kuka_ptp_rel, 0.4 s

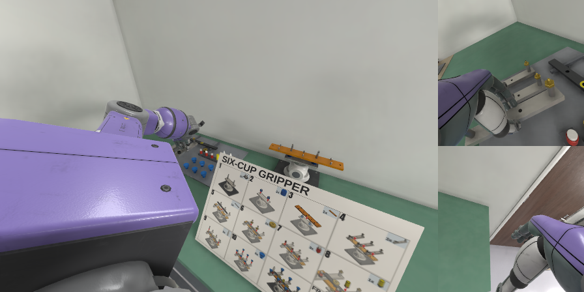R joints 25 133 37 110 119 -71 43, 423 -223 475, 0 0 -100, 100 0 0, 96, tips 15 -12 123, 21 106 124, 4 106 125, -13 107 122. L joints 91 94 -94 65 60 -62 112, 272 790 70, 14 11 -98, 49 -87 -3, 21, tips 15 -29 124, 24 -65 125, 7 -65 125, -10 -42 56. Torso joints 432. Base. Head 63 32. Camera 128 81 517, 39 76 -52, 89 -45 0

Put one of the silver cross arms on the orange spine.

R: PTP_REL {A1 0.01, A2 0.14, A3 0.12, A4 -0.24, A5 0.12, A6 -0.10, A7 -0.10}
L: PTP_REL {A1 4.14, A2 12.42, A3 4.17, A4 16.10, A5 -2.71, A6 -8.37, A7 -0.99}
L: GRIP(5.7)
SET_torso({t1 -1.0})
